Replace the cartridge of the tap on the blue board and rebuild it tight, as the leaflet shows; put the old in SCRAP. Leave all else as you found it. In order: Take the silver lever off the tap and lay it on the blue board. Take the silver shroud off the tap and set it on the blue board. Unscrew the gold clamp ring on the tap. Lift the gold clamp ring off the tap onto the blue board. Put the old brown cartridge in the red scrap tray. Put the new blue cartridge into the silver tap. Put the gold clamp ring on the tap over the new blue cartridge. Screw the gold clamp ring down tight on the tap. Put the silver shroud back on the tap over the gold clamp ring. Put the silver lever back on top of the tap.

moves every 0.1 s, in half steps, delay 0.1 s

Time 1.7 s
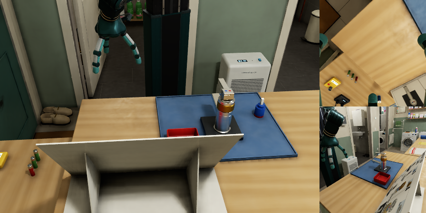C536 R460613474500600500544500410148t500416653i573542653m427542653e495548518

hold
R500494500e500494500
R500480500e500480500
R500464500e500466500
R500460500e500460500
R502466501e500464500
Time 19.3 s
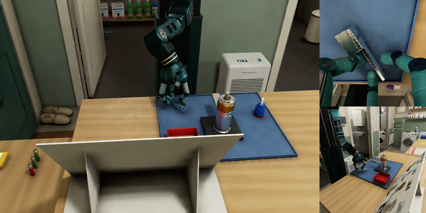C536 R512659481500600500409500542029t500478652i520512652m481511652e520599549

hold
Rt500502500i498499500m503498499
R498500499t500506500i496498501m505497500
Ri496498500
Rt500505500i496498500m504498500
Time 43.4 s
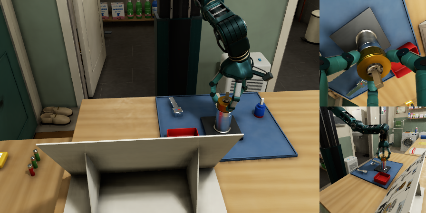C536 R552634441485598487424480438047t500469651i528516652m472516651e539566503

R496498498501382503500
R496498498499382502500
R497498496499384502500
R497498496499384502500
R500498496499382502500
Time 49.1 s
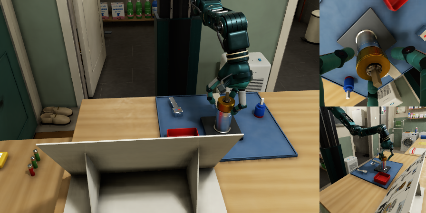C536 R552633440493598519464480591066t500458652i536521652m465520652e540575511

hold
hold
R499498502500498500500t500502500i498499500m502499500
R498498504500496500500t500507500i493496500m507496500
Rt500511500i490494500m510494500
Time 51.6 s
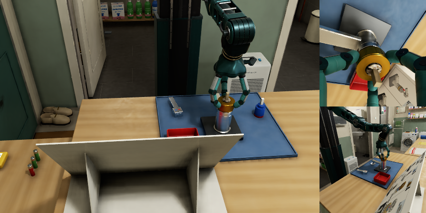C536 R552633441502598480509480402047t500468651i527516651m472516651e542559499

R496498498497384501500
R497498496497384501500
R497498496499382502500
R500498496500382500500
R500498496498384499500
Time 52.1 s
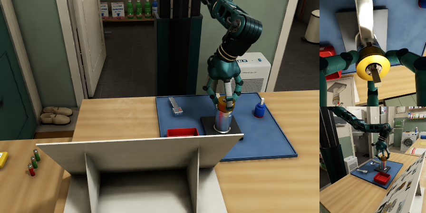C536 R552633441519598493591480463047t500468651i527516651m472516651e544564503

R502498496498384499500
R502498496498384499500
R504498497498384499500
R503498499498384499500
R503498499500390500500
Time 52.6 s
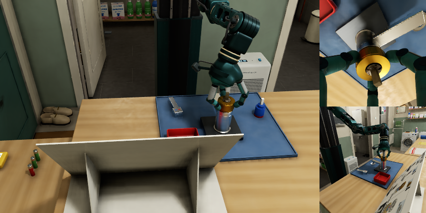C536 R552633441515598513575480563047t500468651i527516651m472516651e543573509

R503498499501398498500
R503498499499418497500
R503498499498440499500
R502498501500466500500
R500498500
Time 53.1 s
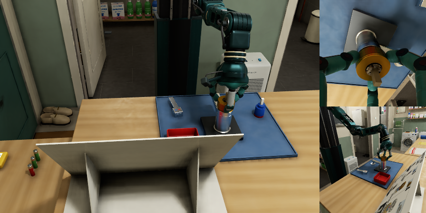C536 R552633441500598520504480598047t500468651i527516651m472516651e541576512

hold
hold
Rt500515495i480489491m521488491
Rt500501500i499500500m501500500
Rt500499500i501500500m499500500
R501498503500504500500t500499500i501501500m499500500
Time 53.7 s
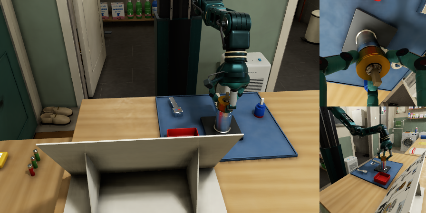C536 R552633441500598520499480598050t500467651i528516652m471517652e541576512

R499500502500528500500t500498500i501501500m499500500
R499500502501556498500t500498500i501501500m499501500
R499500502503582499500t500494500i506503500m494503500
R498500504502600501500t500493501
R496500503499610502500t500496501
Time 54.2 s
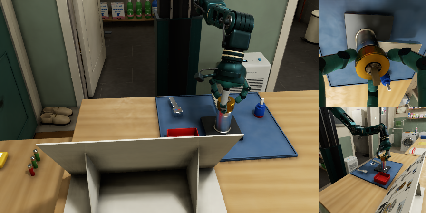C536 R552633441510598519543479588059t500462651i532519652m467519652e542575511

R499500502499614502500
R499500502500614500500
R499500502500614500500
R499500502500616500500
R501500503502614501500
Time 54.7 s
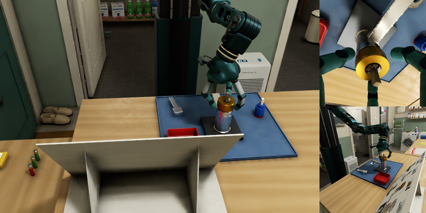C536 R552633441520598500598480505066t500459652i536521652m464521652e544570507

R499500502502614501500
R500498500500614500500
R502498501500614500500
R504498502501616498500
R502498501501614498500
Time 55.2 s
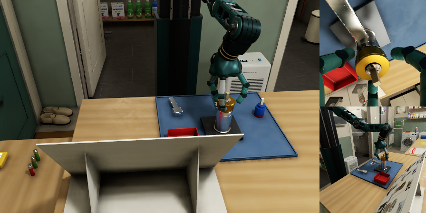C536 R552633441510598482552479417066t500459652i536521652m464521652e544562501

R500498500500614500500
R500500500500614500500
R503500499501614498500
R503500499501616498500
R501500498500616500500
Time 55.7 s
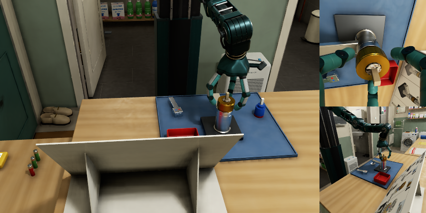C536 R553632441490598482452480414066t500459652i536521652m464521652e541561500

R498502499500614500500
R499500497498614499500
R501500498499614497500
R500500500499614497500
R498500499499614497500
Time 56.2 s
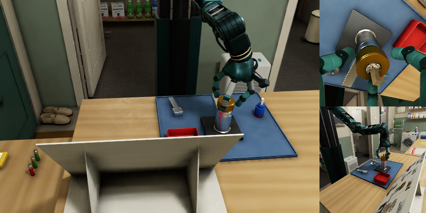C536 R552633441480598500402480501066t500459652i536521652m464521652e538570506

R498498499499614497500
R498498499497610496500
R498500499496602498500
R500500500496584498500
R502500501496564498500
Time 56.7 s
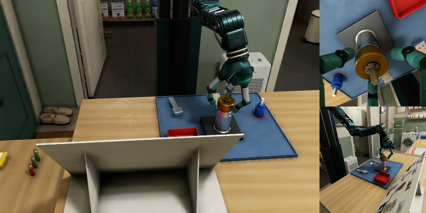C536 R552632441491599514447483583066t500459652i536521652m464521652e538577512

R500502500498536499500
R500500500
hold
hold
Rt500502500i498499500m502499500
R501502498t500508500i493496500m507496500
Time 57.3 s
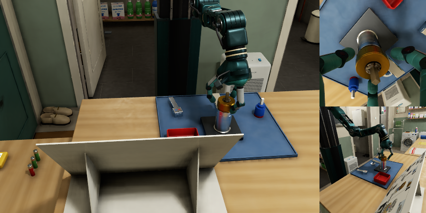C536 R552632441495599515467484593066t500459652i536521652m464521652e539579514

Rt500512500i490494500m510494500
Rt500512500i490494500m510494500
R500498500t500502499i497498499m503498499
R499500502501498503500t500513494i482490492m517490492
R499500502499480502500t500526488i468482482m532482482
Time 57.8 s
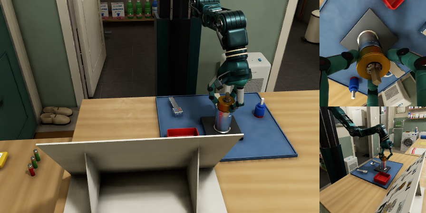C536 R552633441495599515467484593051t500467653i529517653m471517653e539578514

R502500501500458500500t500532484i462478476m538478476
R502498501500434500500m537479477
R500498500500418500500m536479477
R499498502500406500500i464479477
R501498503502398501500
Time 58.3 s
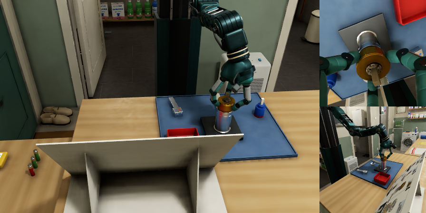C536 R552633441487599510424484563047t500469651i528516651m473516651e538577512

R499498502502398501500
R498498504501400498500
R498498504501412498500
R499496502502428501500
R499492502502452501500
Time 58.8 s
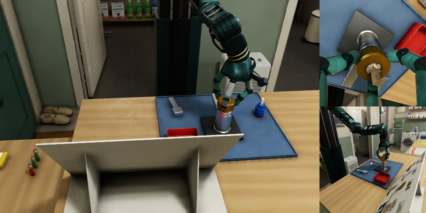C536 R552633441485599497403484481047t500469651i528516651m473516651e537570506

R499490502500472500500
R500492500500488500500
hold
hold
hold
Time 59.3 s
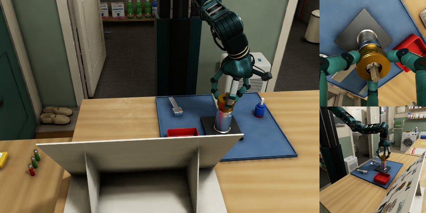C536 R552631441485599494408484464047t500469651i528516651m473516651e538567504

R500478500500508500500
R500456500500514500500
R500444500500518500500
R503444499500520500500
R526454498500524500500
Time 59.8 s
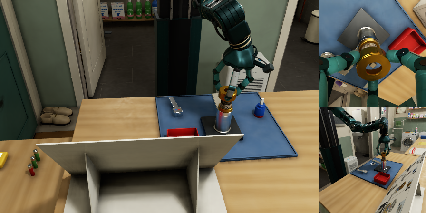C536 R552622441485599495405484474047t500469651i528516651m473516651e537568504

R555470494502526501500
R581490492502526501500
R597510491500524500500
R592522491498524499500
R576526492498522499500
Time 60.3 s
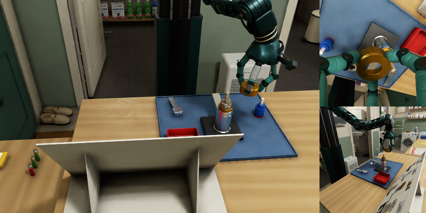C536 R571619439484599500401484496047t500469651i528516651m473516651e546564503

R549526496498516499500
R526524498498512499500
R510516498
hold
R500500500500500500500
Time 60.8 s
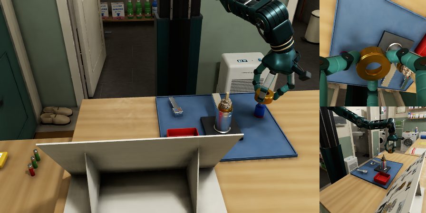C536 R580624438484599501402484508047t500469651i528516651m473516651e552560502

hold
Rt500529486i464478476
hold
R498506499e499510502
R500520500e499524502
R500534500e499536502
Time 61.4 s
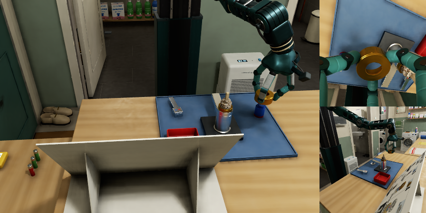C536 R580626438484599501402484508047t500469651i528516651m473516651e552560502

R500544500e500542500
R500554500e500544500
R500556500e500544500
R500548500e500544500
R500542500e500544500
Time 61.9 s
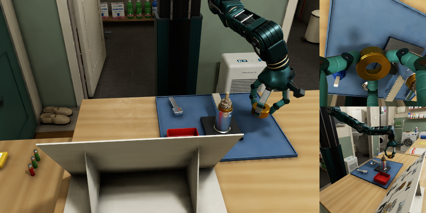C536 R580639438484599502402484508047t500469651i528516651m473516651e552571502

R500540500e499546502
R500544500e500546500
R500546500e500546500
R500546500e500546500
R500540500e499546502
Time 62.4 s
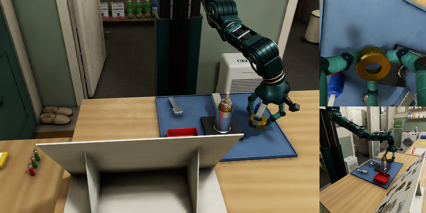C536 R580651438484599501402484508047t500469651i528516651m473516651e552583502

R500532500e499546502
R500518500e499532502
hold
hold
hold
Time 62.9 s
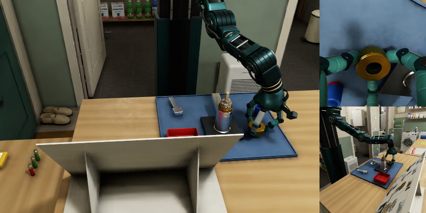C536 R580657438484599501402484508047t500469651i528516651m473516651e552592502

hold
R500510500
R500518500
R500516500
R500512500
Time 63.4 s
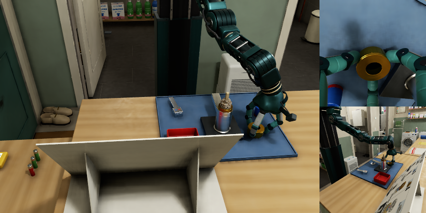C536 R580659438484599502402484508047t500469651i528516651m473516651e552592502

hold
hold
R500504500t500522491i471482484m529483484
Rt500508497i489493496m511494496
Rt500499500i500500501m500500501
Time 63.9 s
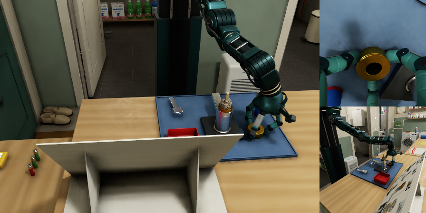C536 R580660438484599501402484508048t500468651i528516652m472516652e552591501

R500502500t500499500i501500500m499500500
R498484499t500499500i501501500m499501500
R497464501t500498500i501501500m499501500
R494442499498506499500t500494500i504503500m495503500
R487428503499512497500t500493501i505503500m494503500
R475416505498520495500
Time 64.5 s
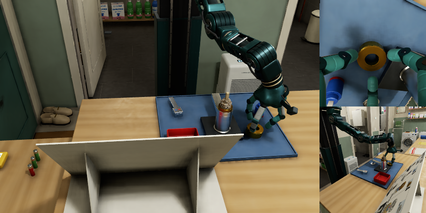C536 R579651438485599501402485511057t500463651i532518652m468518652e552594503

R461410505498528495500
R443418507499534493500
R429430506497536492500
R421448509497538492500
R423462510497538492500
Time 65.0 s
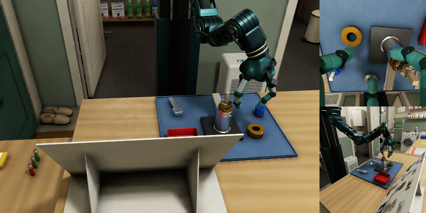C536 R566630440492600501408492538065t500459652i535520652m464521652e544599504

R433482508497536492500
R447498502497534492500
R467516499498526495500
R486530497499516497500
R496536498500508500500
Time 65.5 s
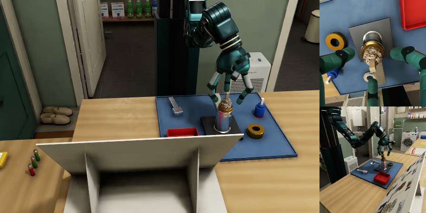C536 R552628441500600500423500563065t500459652i535520652m464521652e535605508

R500534500
R502520501
hold
hold
R502500501t500503500i498499500m502499500
R504498500t500508500i493496500m507496500
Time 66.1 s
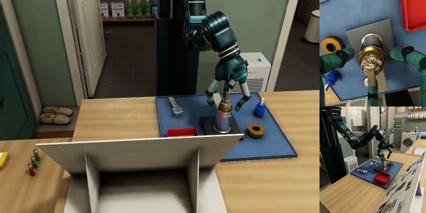C536 R552634441499600500424499565065t500459652i535520652m464521652e535608510

Rt500512500i490494500m510494500
Rt500512500i490494500m510494500
Rt500512500i490494500m510494500
Rt500512500i490494500m510494500
Rt500512500i490494500m510494500
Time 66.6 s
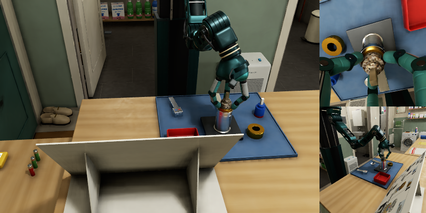C536 R552633441499600500424499565036t500475652i523513652m476514652e535608510

R500498500t500501500i499500500
R500486500t500506497i492495496m507496496
R498472499t500512493i484491491m515492491
R496458498i485491492m513492492
R489458495501498498500
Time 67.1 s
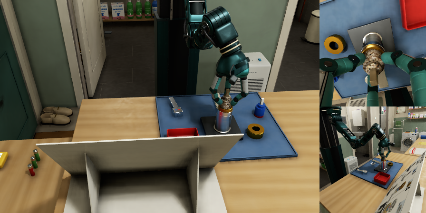C536 R552629441499600500424500565030t500478653i521512652m480512652e535606509

R464476482500496500500
R440496467500494500500t500511495
R423514458500494500500
R415526452500494500500
R414536454500494500500t500512495i485491493m514492493
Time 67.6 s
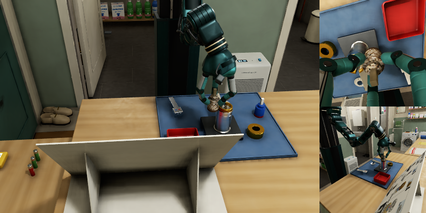C536 R538627433500600500421499562030t500478652i521512652m480512652e529600503

R418540458498494499500t500514494i483490491m516491492
R430544466498494499500t500515493i481489490m518490490
R443546471t500516493i480488489m519489490
R464544479499496502500i481488489
R481536488i481488489
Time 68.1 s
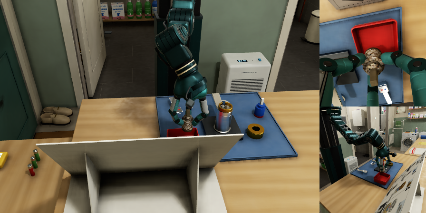C536 R520639423500600501418500558029t500478652i520512652m480511652e517590498

R494520495
R498506499t500514494i484490491m515491492
Rt500511495i487491493m512493494
Ri487491493
R502502501i487491493
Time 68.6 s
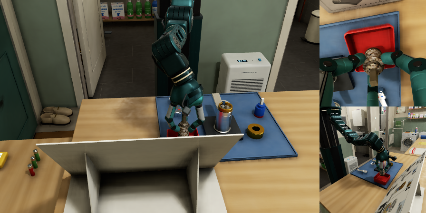C536 R518642422500600500418500557030t500478652i521512652m480512652e516587497

R504518502498498499500i487491493
R505534503
R504542502i487491494
R502538501i487491494
R500532500t500512495i486490493m513492493
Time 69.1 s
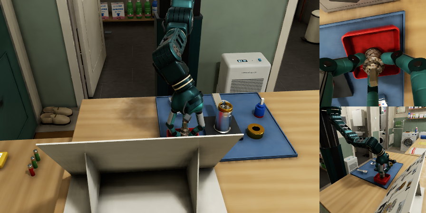C536 R519650423500600500417500556030t500478652i521512652m480512652e516589498

R499526502t500511495i487491493m512493494
R500512500i487491493
R500504500i487491493
Ri487491494
Ri487491494
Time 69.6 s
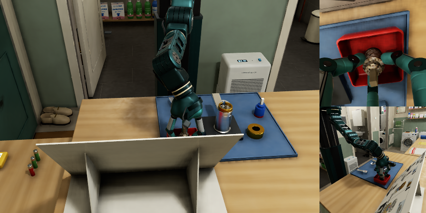C536 R519654423500600499417500556030t500478652i521512652m480512652e516588498

Rt500509497i490493496m509494496
Rt500503499i497497499m503498499
R500500500t500499500i501500500m499500500
Rt500499500m499501500
R501498498t500498500i501501500m498501500
R501482498t500498500i502501500m498501500
R501464498t500493500i505503500m495503500
R500450500t500493500i506503500m495503500
R504442502t500494500i504502500
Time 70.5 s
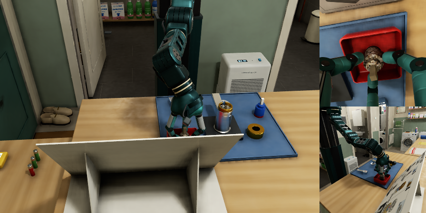C536 R519650422500600499417500556037t500474653i524514652m477514652e516589498

R517438511500502500500
R537438524502506501500
R560450535502506501500
R579464543500506500500
R587478549500506500500
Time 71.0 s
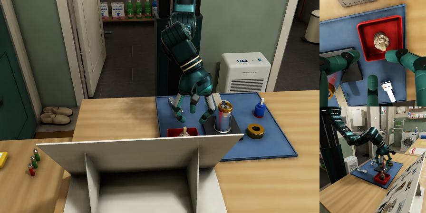C536 R526635427500600499419500559047t500468653i528516652m472516652e521595501

R591486551503506499500
R591492551503506499500
R591494551
R591498551502504501500
R589502550500504500500
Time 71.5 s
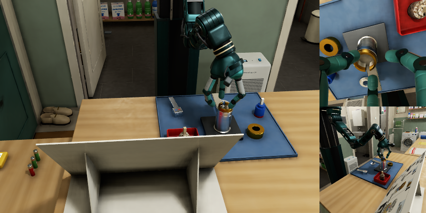C536 R550631440500600499422500563047t500468653i528516652m472516652e534607509

R587506549501504498500
R586510551503504499500
R588514552502506501500
R587518554500506500500
R580524550500506500500
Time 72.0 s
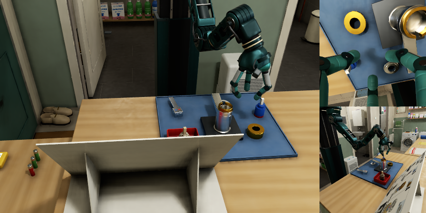C536 R574633454500600500425500566047t500468653i528516652m472516652e546613518

R568530544500506500500
R546532528
R527528514501502498500
R511518505501502498500
hold
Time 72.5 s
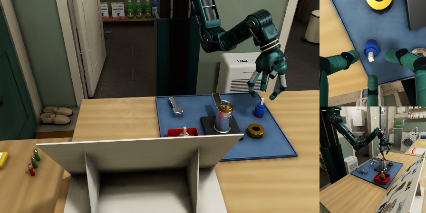C536 R589640464500600500428500569047t500468653i528516652m472516652e553618526

hold
hold
R502518501500496500500
R502538501500492500500
R500550500500492500500
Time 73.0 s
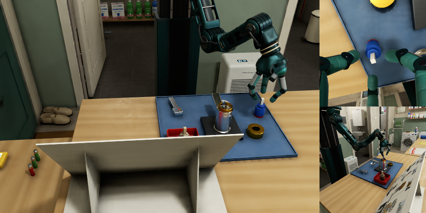C536 R590643464500600500427500568047t500468653i528516652m472516652e553619527

R501550498500494500500
R500544500
R500532500
R500516500
hold
